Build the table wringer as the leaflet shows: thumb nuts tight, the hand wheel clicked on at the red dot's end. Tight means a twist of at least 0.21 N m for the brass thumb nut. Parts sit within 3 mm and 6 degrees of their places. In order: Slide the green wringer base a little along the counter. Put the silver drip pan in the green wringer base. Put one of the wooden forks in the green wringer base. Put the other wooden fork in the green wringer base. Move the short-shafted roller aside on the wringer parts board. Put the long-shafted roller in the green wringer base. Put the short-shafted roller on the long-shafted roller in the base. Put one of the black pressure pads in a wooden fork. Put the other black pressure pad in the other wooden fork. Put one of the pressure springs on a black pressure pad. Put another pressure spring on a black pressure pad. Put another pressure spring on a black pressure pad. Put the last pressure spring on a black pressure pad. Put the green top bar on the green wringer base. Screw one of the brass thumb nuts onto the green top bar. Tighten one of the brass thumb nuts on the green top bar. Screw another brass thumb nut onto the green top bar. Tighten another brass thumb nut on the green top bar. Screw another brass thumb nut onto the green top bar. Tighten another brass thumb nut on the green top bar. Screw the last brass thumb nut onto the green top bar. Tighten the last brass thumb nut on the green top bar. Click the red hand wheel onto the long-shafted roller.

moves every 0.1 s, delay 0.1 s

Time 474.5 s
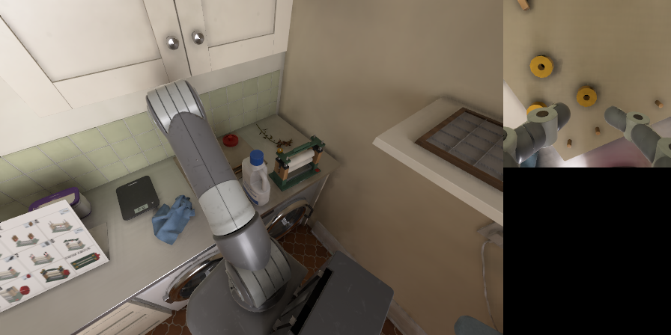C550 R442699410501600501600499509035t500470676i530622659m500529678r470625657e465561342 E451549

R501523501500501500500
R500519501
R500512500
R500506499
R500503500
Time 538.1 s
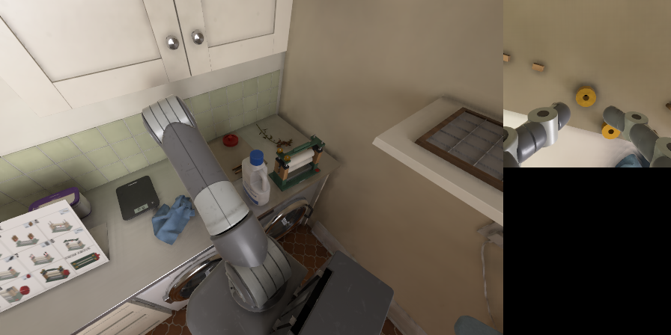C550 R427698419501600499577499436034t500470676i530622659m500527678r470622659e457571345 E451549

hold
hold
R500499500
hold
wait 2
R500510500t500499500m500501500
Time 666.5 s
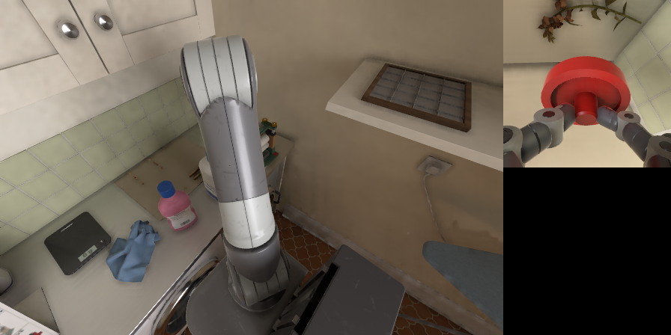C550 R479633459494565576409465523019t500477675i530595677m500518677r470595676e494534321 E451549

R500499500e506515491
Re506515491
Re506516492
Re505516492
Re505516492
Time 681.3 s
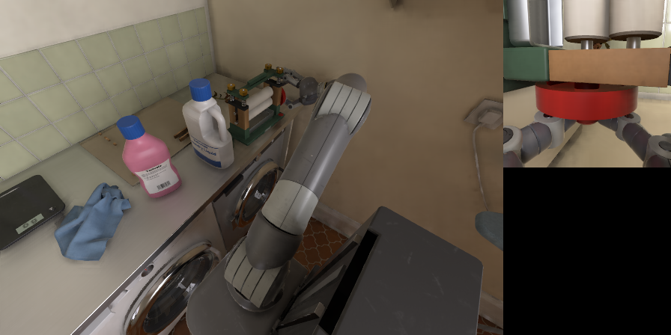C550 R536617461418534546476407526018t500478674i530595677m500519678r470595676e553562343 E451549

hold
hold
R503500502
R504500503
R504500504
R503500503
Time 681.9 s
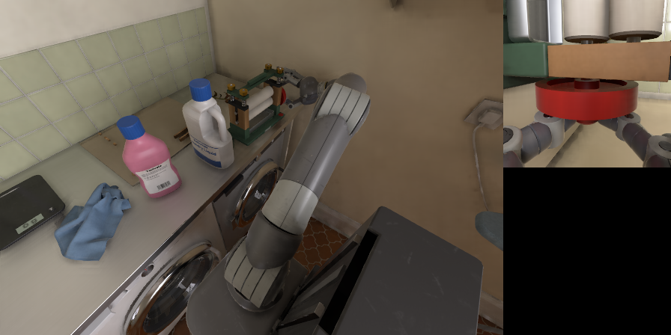C550 R536617461418534546476407526018t500478674i530595677m500519678r470595676e553563343 E451549

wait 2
R501500501
R500500500
hold
R500500499
hold
Rt500525489m500456474
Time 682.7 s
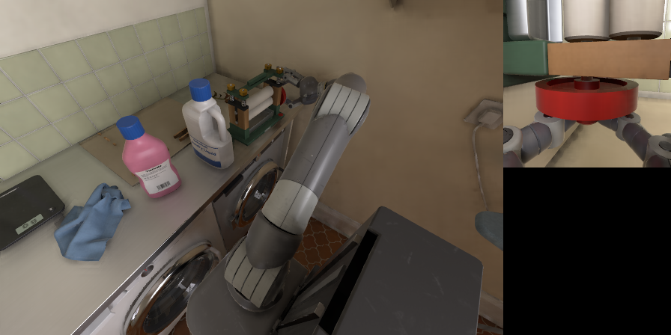C550 R536617461418534546476407526018t500478674i530595677m500519678r470595676e553563343 E451549

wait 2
R499500499t500513495m500476489
Rt500501500m500499500
Rt500499500m500501500
Rt500497500m500502500
R499500500t500496500m500502500
Rt500491500i500509496m500509499r500508496
Rt500490501i500517491m500510500r500517491
Rt500494501i500517490m500507500r500517490
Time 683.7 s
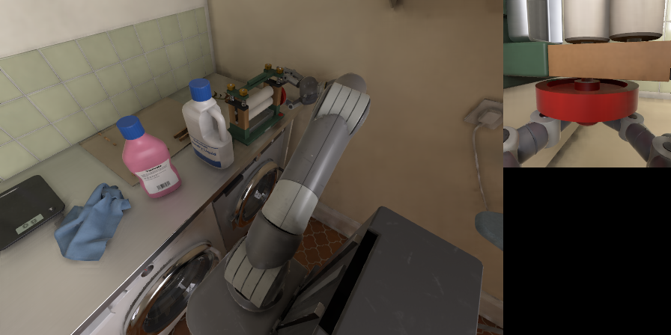C550 R536617461418534546476407526033t500471675i530600675m500527678r470599674e553563343 E451549

Ri500511492r500516489
Ri500508494r500514490
R503498497i500511492r500510492
R510495491i500510492r500506495
R516492486r500502498
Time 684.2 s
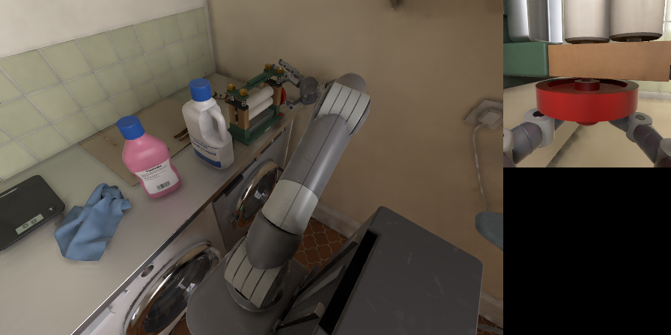C550 R537616460418534546475407526041t500467676i530620661m500531678r470622659e554562342 E451549

R519491484i500503497r500503497
R520491483
R521490483i500503497r500505496
R521490483
R520492483
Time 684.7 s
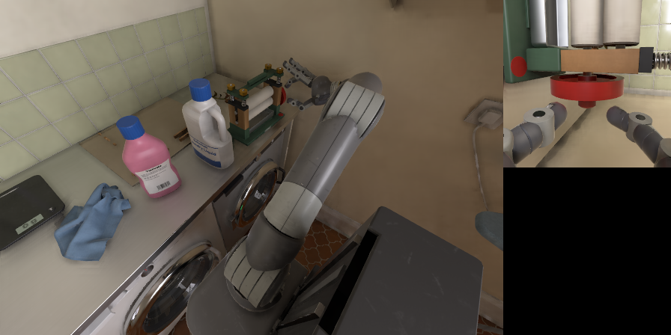C550 R548611451418534546476407526041t500467676i530622660m500531678r470622659e557559336 E451549

R518492485i500504496r500501499
R515493487
R510495492
Ri500504496
hold
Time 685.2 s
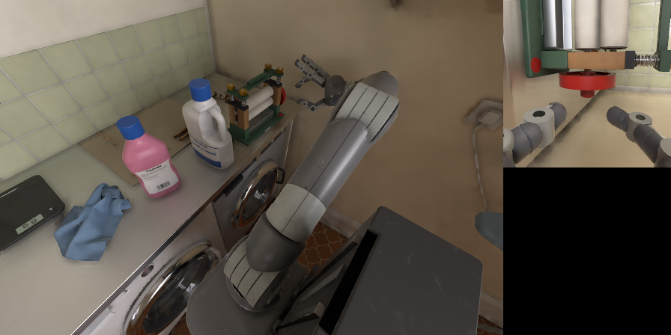C550 R556608445418534546476407526041t500467676i530622659m500531678r470625657e560558333 E451549

R499500500
hold
hold
hold
hold
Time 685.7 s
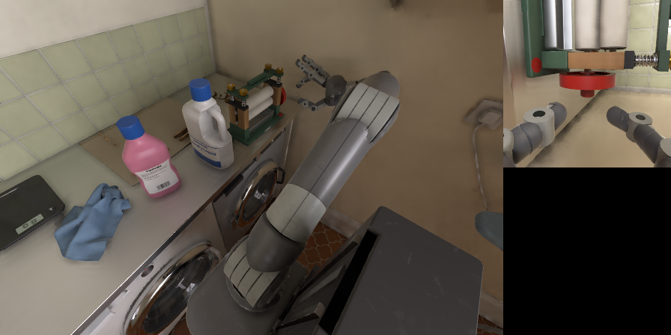C550 R556608445418534546476407526041t500467676i530622659m500531678r470625657e560558333 E451549

hold
hold
hold
hold
hold
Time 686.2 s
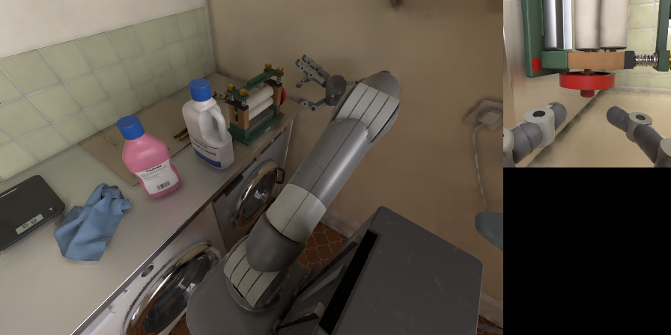C550 R556608445418534546476407526041t500467676i530622659m500531678r470625657e560558333 E451549

done
